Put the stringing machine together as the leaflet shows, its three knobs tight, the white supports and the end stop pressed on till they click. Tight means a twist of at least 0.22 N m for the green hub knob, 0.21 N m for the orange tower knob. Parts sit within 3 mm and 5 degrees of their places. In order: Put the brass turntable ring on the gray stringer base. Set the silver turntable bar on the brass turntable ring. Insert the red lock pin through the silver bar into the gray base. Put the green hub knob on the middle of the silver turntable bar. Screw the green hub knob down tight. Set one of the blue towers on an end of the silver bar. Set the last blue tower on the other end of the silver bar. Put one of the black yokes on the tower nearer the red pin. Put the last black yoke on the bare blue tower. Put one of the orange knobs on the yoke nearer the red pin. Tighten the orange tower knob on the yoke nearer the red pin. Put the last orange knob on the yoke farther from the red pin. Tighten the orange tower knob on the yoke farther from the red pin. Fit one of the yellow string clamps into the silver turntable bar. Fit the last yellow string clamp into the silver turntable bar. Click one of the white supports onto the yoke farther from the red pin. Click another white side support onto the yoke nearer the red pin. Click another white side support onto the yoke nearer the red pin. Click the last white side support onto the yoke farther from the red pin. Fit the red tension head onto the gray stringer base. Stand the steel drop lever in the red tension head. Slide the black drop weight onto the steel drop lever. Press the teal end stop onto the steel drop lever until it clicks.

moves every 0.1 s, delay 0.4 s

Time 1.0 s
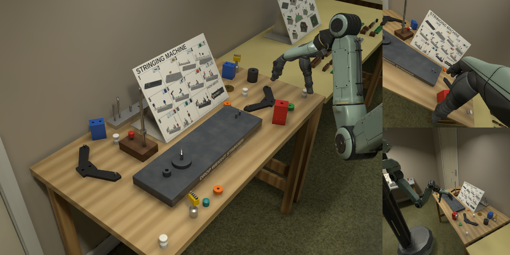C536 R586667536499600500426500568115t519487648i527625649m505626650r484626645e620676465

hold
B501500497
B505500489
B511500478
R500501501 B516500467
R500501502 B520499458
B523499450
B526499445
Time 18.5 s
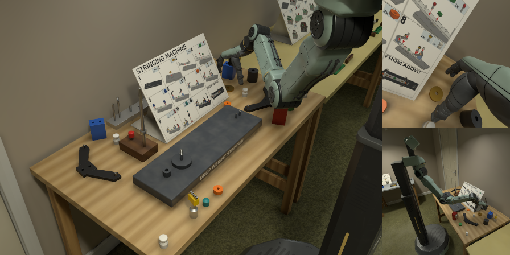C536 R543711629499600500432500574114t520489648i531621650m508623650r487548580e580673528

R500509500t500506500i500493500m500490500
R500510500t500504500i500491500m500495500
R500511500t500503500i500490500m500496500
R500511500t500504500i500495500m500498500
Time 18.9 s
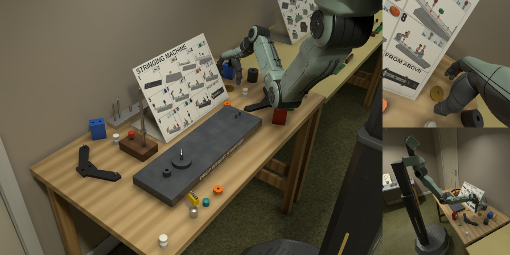C536 R543713629499600500432500574083t520506649i531611650m508606650r487548580e580673527

R500511501t499500500i501500500m500499500
R500508501t500504500i500499500m500497500r500500499
R500506501t500501500i500498500m500499500r500501500
R500504500t500503500m500499500
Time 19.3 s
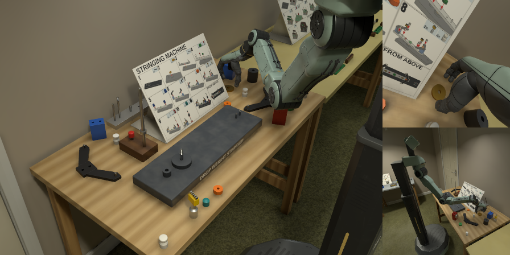C536 R543717629499600500432500573069t520512649i530601650m508599650r487548580e580673527

R500502500t500499500m500501500r500500501
hold
Rt500499500
hold
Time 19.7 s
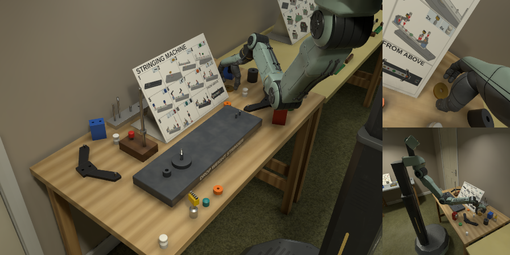C536 R543721630499600500432500574063t520515649i531599650m508596650r487548579e580673527

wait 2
R500501499
R500502499
R500503500
R499503500
R499502500
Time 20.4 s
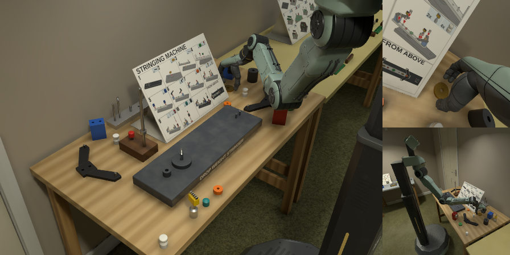C536 R543722630499600500432500574064t519514649i531598650m508597650r487548580e580674527

R500502500
R501503500
R501503500
R500502500
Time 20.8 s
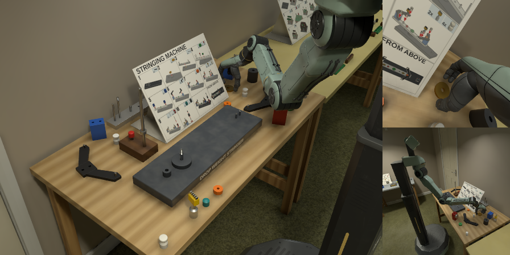C536 R543723630499600500432500574064t519514649i531598650m508597650r487548580e580674526

R500502500
R500502500
R500500500m500501500
hold
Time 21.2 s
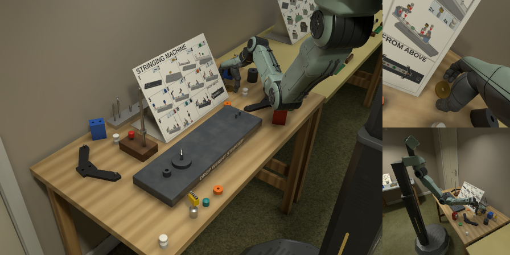C536 R543724630499600500432500573064t519514649i531598650m508597650r487548580e580674526

Rm500501500
hold
Rm500501500
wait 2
Rt500504500i500496500m500496500
Rt500507500i500493500m500493500
R500501500t500510500i500490500m500490500
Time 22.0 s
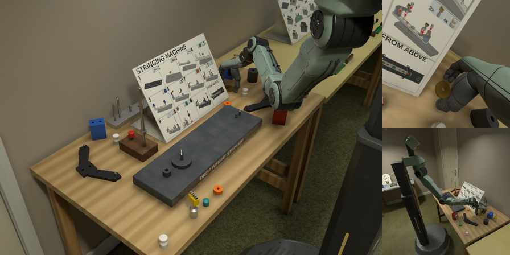C536 R543724630499600500432500574064t519514649i531598650m508598650r487548580e580674526

Rt500501500i500499500m500499500
Rt500506499i500498499m500498499r500500498
Rt501510498i500496499m500496499r500500496
hold
Rt500507500r500500496
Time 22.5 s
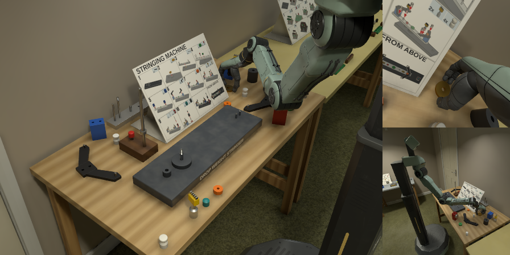C536 R543724630499600500432500574049t519521649i531589650m508589650r487548580e580674526

Rt500504500m500499500r500500497
Rr500500497
Rr500501498
hold
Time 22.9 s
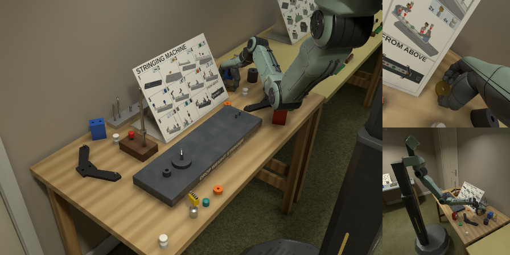C536 R543724630499600500432500574043t520525648i531588649m508587649r487548576e580674526

R500500500
R500498500
R500496500i499496500m500498500
R500494500t500504500
R500493500t500504500i500497500m500498500
R500493500t500504500i500497500m500497500
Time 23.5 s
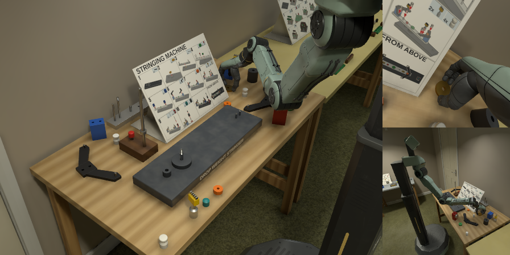C536 R543724630499600500432500574043t519526648i531588649m508587649r487549572e580674526

R500493499t500497501i500501501m500500501r500499507
R500502500
hold
Rm500501500r500500502
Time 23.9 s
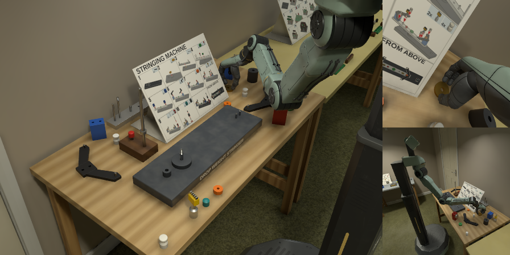C536 R543722630499600500432500574035t520530648i530584649m508585649r487549572e580674527

hold
hold
Rt500498500i500502500m500501500
R500500500501500501500t500495500i500505500m500505500
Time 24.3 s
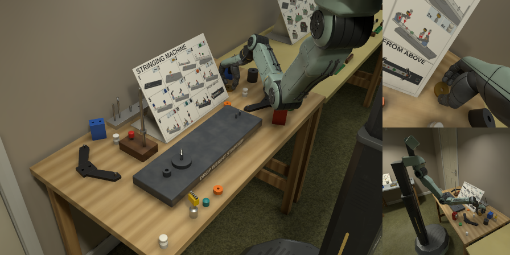C536 R543722630499600500432500574039t520527649i530585650m508585650r487548579e580674527

R499501500502500501500t500492500i500508500m500508500
R499501499502500501500
hold
hold
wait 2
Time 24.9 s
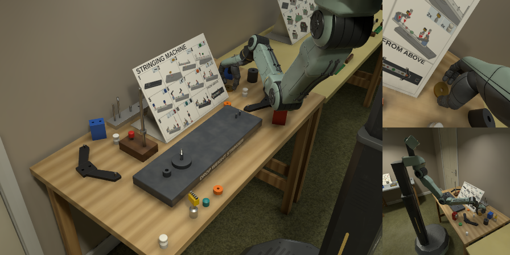C536 R543722630498600501432498574049t519522649i530590650m508591650r487548580e581674526

R500500500
R500501500
R500502500
R499503500
R499503500
R500502500
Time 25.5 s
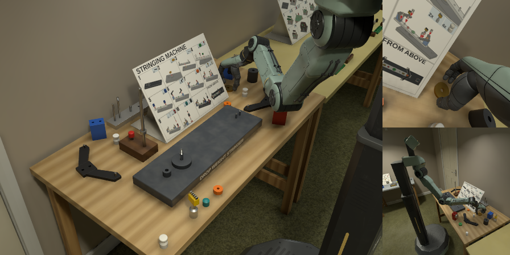C536 R543722630498600502432497573056t519519649i530594650m508594650r487548580e581675525

R500502500
R500502500
R500503499
R501503499
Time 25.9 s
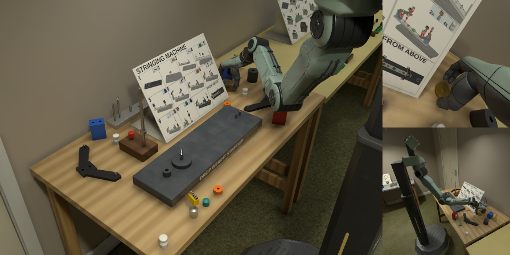C536 R542723630498600502432497573056t519519649i530594650m508594650r487548580e581675525

R501504499
R500505499
R500506500t500499500
R500500500
hold
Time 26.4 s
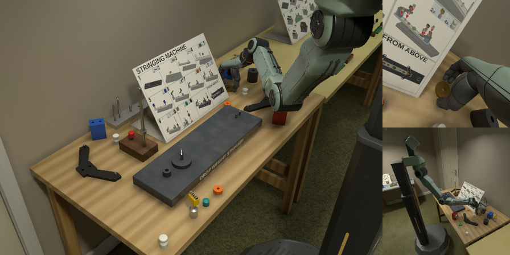C536 R543724630498600502432497573055t519519649i530594650m508594650r487548580e581675525

hold
hold
hold
hold
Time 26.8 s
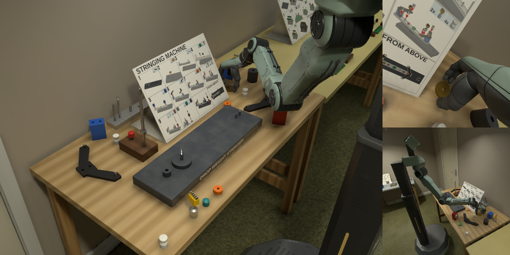C536 R542724630498600502432497573056t520519649i530594650m508594650r487548580e581674525

R500501500
R500502500
hold
hold
hold
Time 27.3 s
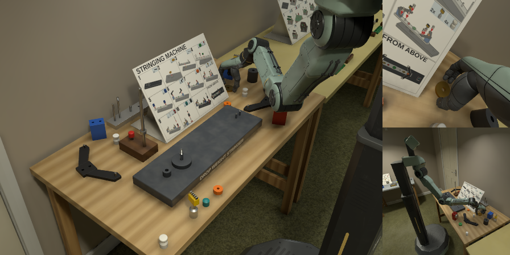C536 R543724630498600502432497574056t520519649i530594650m508594650r487548580e581675525

R500503499
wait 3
Rt500503500i500496500m500497500
Rt500505500i500494500m500495500
Ri500494500m500495500
Rt500505500i500495500m500495500
Rt500505500i500499500
Rt500506500
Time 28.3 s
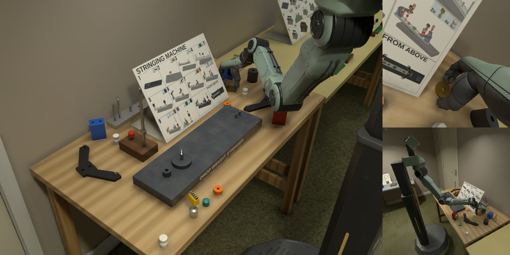C536 R543724629498600502432497574053t519519649i530591650m508592650r487548580e581675525

Rt500502500i500498500
Rt500506499i500496499m500497499r500500499
Rt501508499i500495499m500496499r500500497
Ri500495499r500500496
Rr500500496
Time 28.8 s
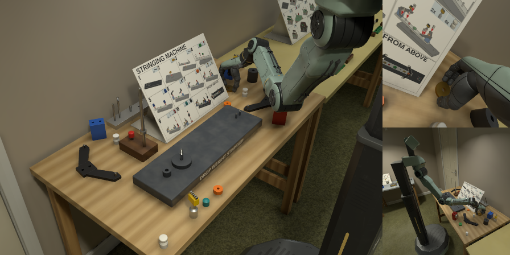C536 R543724629498600502432497574045t519521649i530586650m508586650r487548580e581675525

Rr500500497
Rr500501497
Rt500508499i500496500
Rm500498500r500501498
Ri499495499
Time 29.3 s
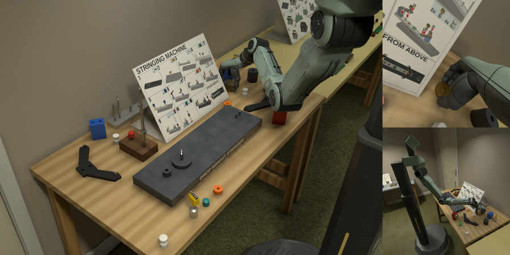C536 R543724629498600502432497574043t519522649i531584650m508584649r487548575e581675525

Rr500501498
R500500500t501507499i499496499
hold
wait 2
R500500500
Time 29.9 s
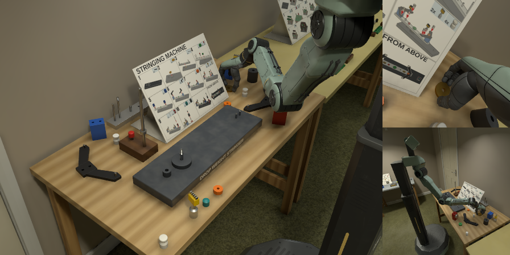C536 R543724629498600502432497574042t519522649i531584650m508584650r487550571e581675525

hold
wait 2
R499502500t500504500i500498500
R499504500499500500500t500501500i500499500
R499504501t500499500i500501500m500501500
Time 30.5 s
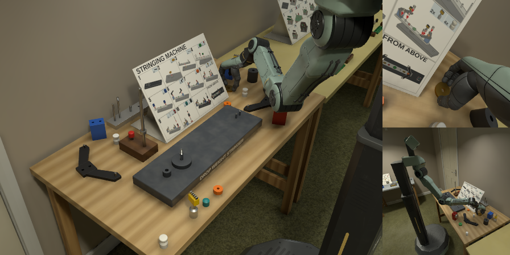C536 R543723629498600502432497574039t520524648i530583650m508583650r487550571e581675525

R499504501499500499500
Rt500499500i500502500m500502500
R499502500499500499500m500502500
Rt501498500i500503500m500504500
Rt501497500i500505500m500504500
R500501500t501497500i500504500
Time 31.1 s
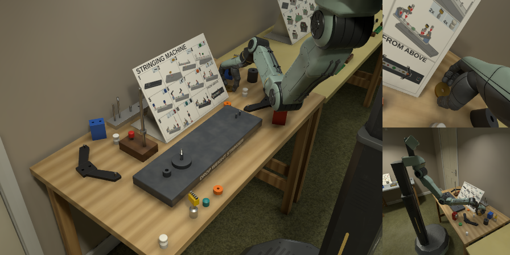C536 R543724630498600501432498574043t519522649i530584650m508583649r487550571e581674526

Rt501497500i500502500
hold
R500502500
R500503500
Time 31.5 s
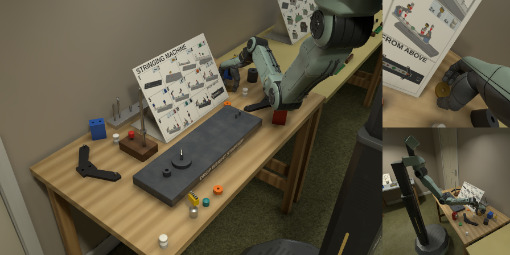C536 R542724630499600500432499574048t519520649i530587650m508587649r487550571e580674526

hold
R500504500t500499500
hold
Ri499500500
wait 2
Rt500504500i501497500m500497500r500498509
Rt500506500i501496500m500496500
R501505499
Rt499506500
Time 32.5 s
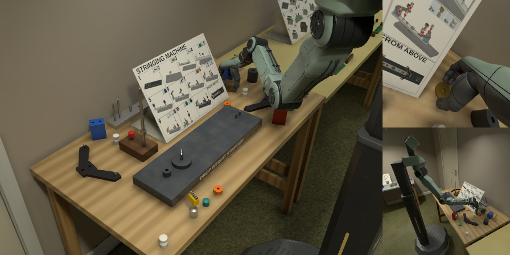C536 R542724630499600500432499574052t520517648i530589650m508589649r487550571e580674526

R500504500t499506500
hold
Rt499506500
Rt500504500
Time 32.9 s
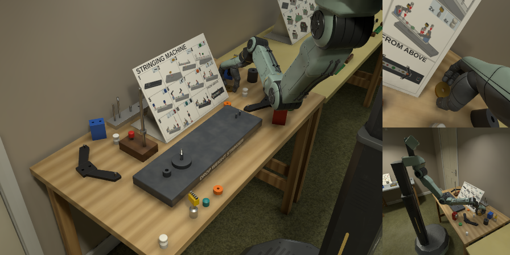C536 R543724630499600500432499574047t520519649i531586650m508585649r487548579e580674526

Rt500509499i500497499m500497499r500500498
Rt500514498i499494499m500495499r500500496
Rt500515498m500495499
R499501500500500500500r500500496
R499503500t500508499i500497500m500498500r500500497
R499503500501499501500r500501497
Rt501507499
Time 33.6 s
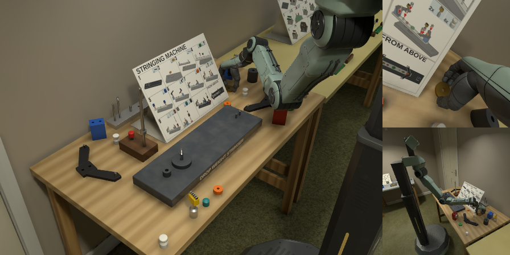C536 R543724630499600500432500574043t520521649i531584649m508583649r487549577e580674527

hold
R499502500
R499501500
R499500500
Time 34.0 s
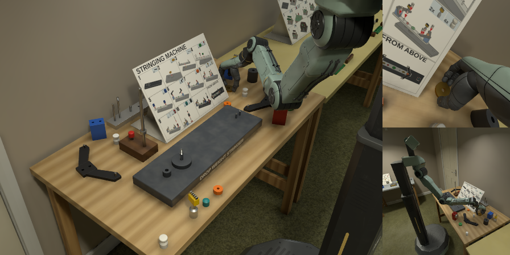C536 R543724630499600500432499573042t519522649i531584650m508584650r487549573e580674526

R500498500
R500495500
R500493500t501507499i499496499m500496499r500500501
R500493500t500506500
R500494500t499499501i500504501m500504501r500499507
Ri501504501m500505501
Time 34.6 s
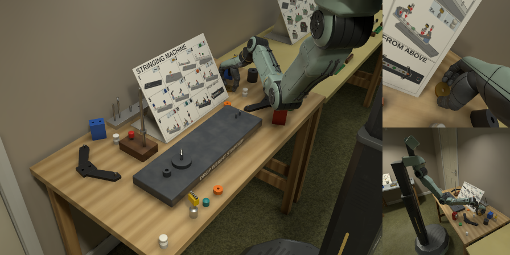C536 R542724630499600500432499573042t519523648i531584650m508583650r487550572e580674526

R500501500
Rr500500502
hold
hold
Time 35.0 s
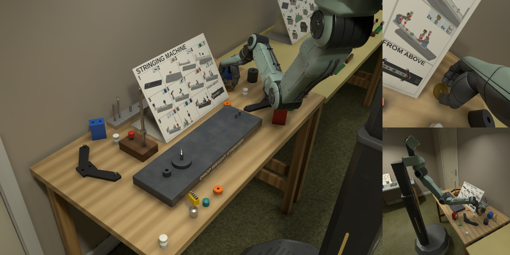C536 R542721630499600500432499573032t520530648i530582650m508581649r487549575e580674526

hold
Rt500498500i500502500m500502500
Rt500495500i500506500m500505500
Rt500493500i500508500m500507500
Rt500494500
Rm500503500
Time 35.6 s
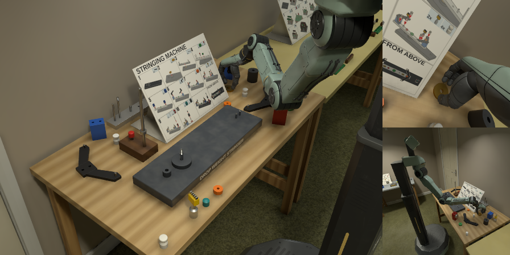C536 R542721630499600500432499573038t519527649i531584650m508585650r487548580e580674526

hold
hold
hold
hold
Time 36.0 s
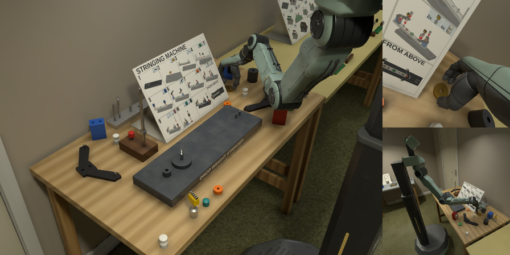C536 R542721630499600500432499573053t519520649i531592650m508592650r487548580e580674526

R500501499
R500503499
R500504499
R500503499
R501503499
R501502499
R500502499
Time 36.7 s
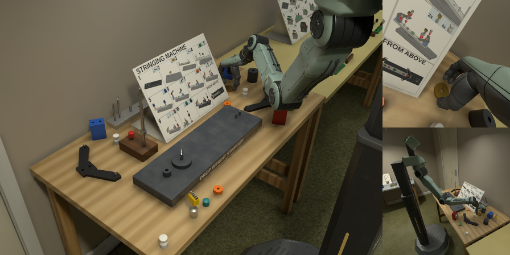C536 R542722629499600500432499573054t519520649i531593650m508593650r487548580e580674526

R499501499501501500500
hold
R500499500500500500500
hold
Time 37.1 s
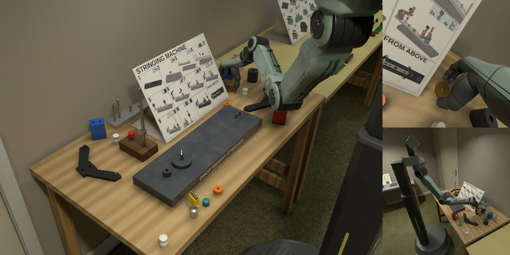C536 R543723629499600500432499573054t519520649i531593650m508593650r487548580e581674526

hold
hold
R500501500
hold
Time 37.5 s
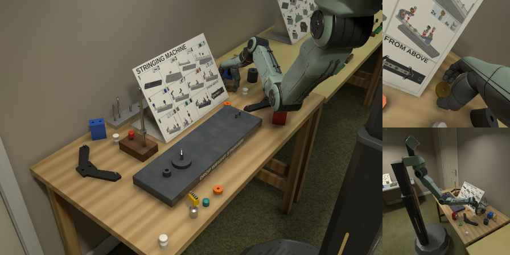C536 R543723629499600501432499574054t519520649i531593650m508593650r487548580e580674525

R500501500
R500501500
R500502500
hold
R500501500
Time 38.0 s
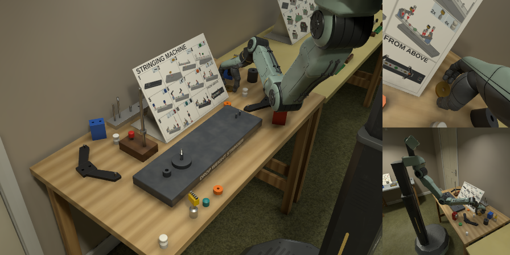C536 R543724629499600501432499573054t519520649i531593650m508593650r487548580e581674525

R500502500
hold
hold
hold
R500501499
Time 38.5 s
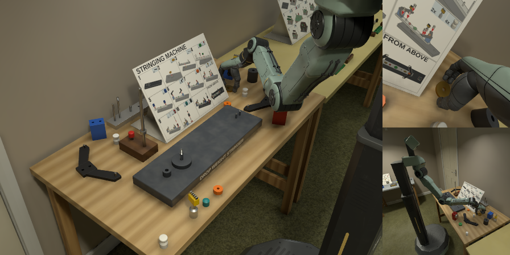C536 R543724629499600501432499574054t519519649i531593650m508593650r487548580e581674525

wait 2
Rt500502500i500499500m500499500
Rt500505500i500495500m500495500
Rt500506500i500494500
Ri500494500m500495500
Rt500505500i500494500m500495500
Rt501501500i500498500m500499500
Rt501509499i499496499m500497499r500500498
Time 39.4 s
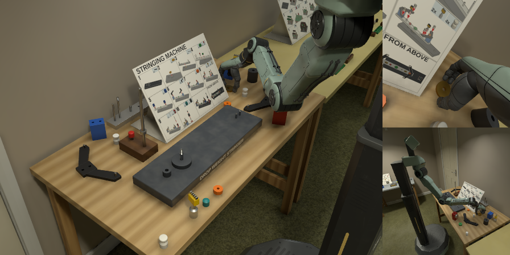C536 R543724629499600500432499573051t519521649i531591650m508591650r487548580e580674525

Rt502516497i499493498m500494498r500500496
Rt501515497i499494498m500495498
Rt501508498i499497499m500498499r500500496
R499502501t501505499m500499499r500500497
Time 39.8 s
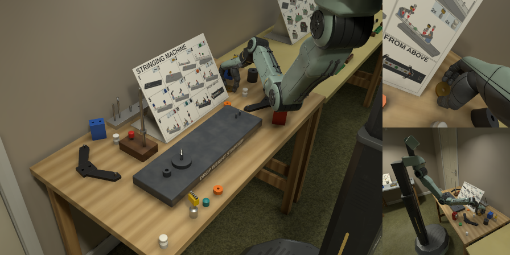C536 R543724629499600500432499573044t519523649i531586650m508587650r487548580e581674525

Ri500497500m500499500r500501498
hold
hold
hold
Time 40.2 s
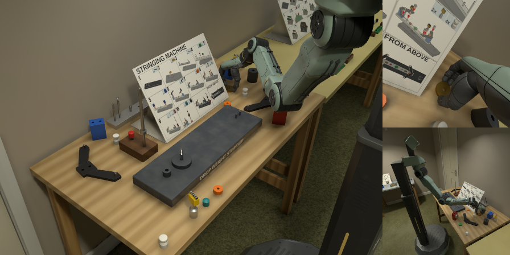C536 R543724629499600500432499574042t519524648i531586650m508586649r487549575e581674525

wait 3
R500500500t500504500i500498500
Rt500501500i500499500m500499500
Rt500499500i500501500m500501500
hold
Rt500499500i500501500m500502500
Rt500499500i500501500
Rt500496500i500504500m500504500
Rt500493500i500508500m500506500r500499502
Rt500493500i500506500r500499504
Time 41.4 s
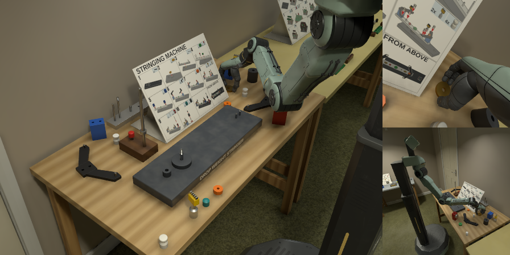C536 R543724629499600501432499574046t519522648i531587650m508587650r487549574e581674525

Rt501494500m500503500r500499505
hold
Rt500501500i499500500r500500502
hold
R500499500
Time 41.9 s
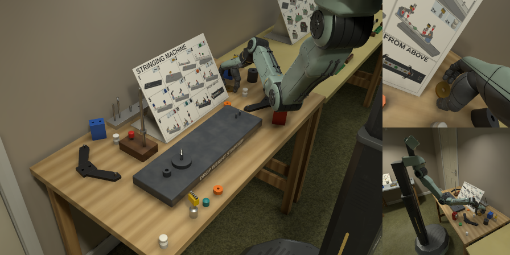C536 R543724629499600501432499573058t519516648i531594650m508593650r487548576e581674525

R500496499t500502500
R500492499
R500488500t500502500
R500483501
R500481501
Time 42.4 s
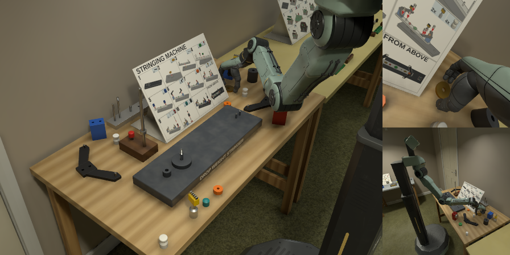C536 R543724629499600501432499573060t519515648i530594650m508594650r487548579e581674525

R500483501
R500488500499500500500
R500492500
R500495501
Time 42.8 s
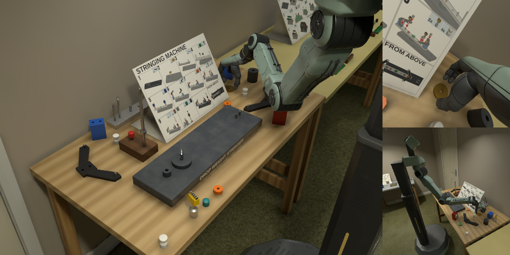C536 R543719629499600501432499574058t520517648i530594650m508594650r487548579e580674526

hold
hold
hold
Rt500499500i500503500m500498499
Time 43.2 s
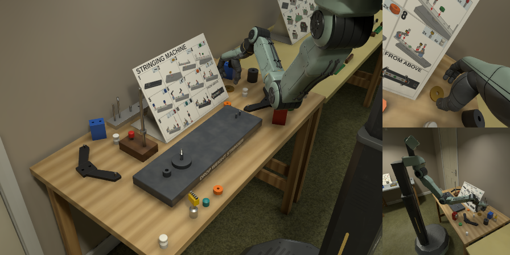C536 R543713629499600500432499574058t520517648i530594650m508594650r487548579e580673527

Rt500491502i497512502m499483491
Rt500480501i494521501m498469473
Rt500477500i491524498m499464456
Rt500480497i493517496m501478454
hold
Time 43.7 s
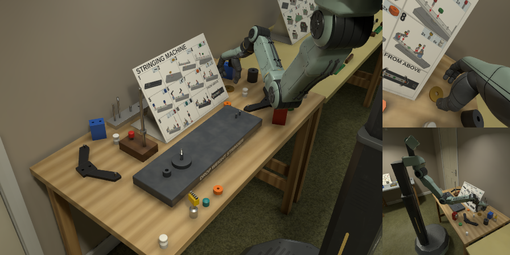C536 R543713629499600500432499574060t519514649i530600651m508588647r487548579e580673527

Ri498502499
Ri499503499m500500496
hold
Rt500509502i500496501
